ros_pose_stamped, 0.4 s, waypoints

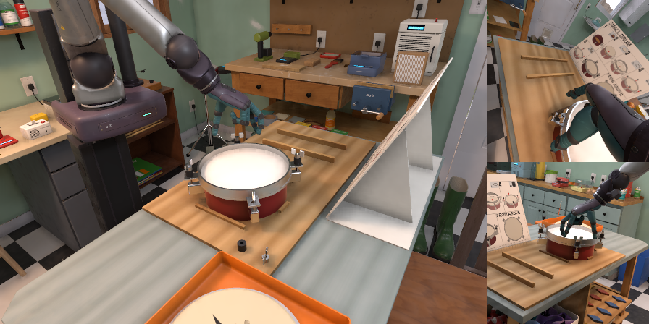R 460 186 125, -1 1 -100, 63 78 0, 96, tips 15 -11 123, 24 101 126, 6 105 125, -10 40 66, -22 39 59. Base. Camera 1039 -318 469, -64 58 -50, 69 72 -5
pose: {position: {x: 0.4600, y: 0.1865, z: 0.1254}, orientation: {x: -0.332, y: -0.943, z: 0.000, w: 0.006}}
gripper: {position: 0.0960}
thumb: {thumb_x: 0.0148, thumb_y: -0.0109, thumb_z: 0.1232}
index: {index_x: 0.0237, index_y: 0.1013, index_z: 0.1257}
middle: {middle_x: 0.0063, middle_y: 0.1047, middle_z: 0.1250}
ring: {ring_x: -0.0102, ring_y: 0.0405, ring_z: 0.0661}
little: {little_x: -0.0216, little_y: 0.0387, little_z: 0.0591}
base: {forward: 0.0000, left: 0.0000, turn_left: 0.000}

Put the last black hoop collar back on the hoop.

pose: {position: {x: 0.5210, y: 0.1286, z: 0.1480}, orientation: {x: -0.400, y: -0.917, z: 0.000, w: 0.004}}
gripper: {position: 0.0844}
thumb: {thumb_x: 0.0148, thumb_y: -0.0034, thumb_z: 0.1244}
index: {index_x: 0.0235, index_y: 0.0944, index_z: 0.1257}
middle: {middle_x: 0.0063, middle_y: 0.0944, middle_z: 0.1254}
ring: {ring_x: -0.0102, ring_y: 0.0406, ring_z: 0.0663}
little: {little_x: -0.0212, little_y: 0.0388, little_z: 0.0588}
base: {forward: -0.0001, left: 0.0000, turn_left: 0.000}
